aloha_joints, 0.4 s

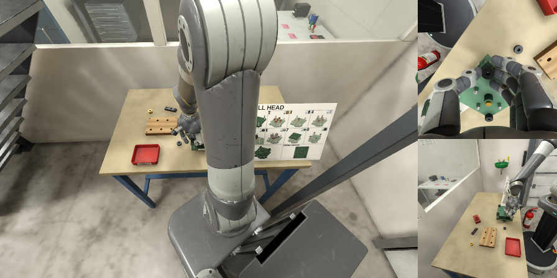R joints 18 11 3 133 -12 42 -33, 422 -100 124, 0 0 -100, 99 12 0, 23, tips 0 -23 175, 30 15 176, 0 23 178, -30 16 176. Torso joints 816. Base. Head -36 55. Camera -2 114 795, 46 -34 -82, -59 -81 0
[0.312, 0.190, 0.044, 2.320, -0.205, 0.737, -0.568, 0.15, 0.000, -0.023, 0.175, 0.030, 0.015, 0.176, 0.000, 0.023, 0.178, -0.030, 0.016, 0.176, 0.816, 0.000, 0.000, 0.000, -0.629, 0.960]

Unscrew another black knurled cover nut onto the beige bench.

[0.416, 0.194, 0.159, 2.316, -0.248, 0.739, -1.339, 0.05, 0.000, -0.013, 0.172, 0.030, 0.016, 0.176, 0.000, 0.014, 0.175, -0.030, 0.016, 0.176, 0.816, 0.000, 0.000, 0.000, -0.629, 0.960]
